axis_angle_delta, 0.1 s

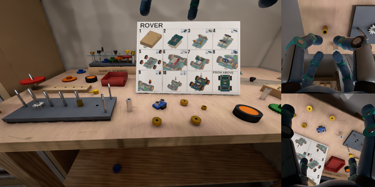R 354 17 247, 0 0 -100, 0 100 0, 126, tips 0 -73 123, 72 0 123, 0 72 123, -72 0 123. L 249 521 110, 0 -1 -100, 92 -39 0, 29, tips 0 22 123, 22 0 123, 0 -21 123, -21 0 123. Base. Head 19 29. Camera 162 30 205, 83 29 -48, 33 -94 0

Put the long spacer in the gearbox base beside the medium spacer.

right position: 0.0 0.0 0.0
left position: -0.4 0.7 -2.0; rotation: 0.93 0.36 -0.06 0.5; gripper: 3.0; thumb: 0.0 0.1 0.0; index: 0.0 0.0 0.0; middle: 0.0 0.0 0.0; ring: 0.0 0.0 0.0
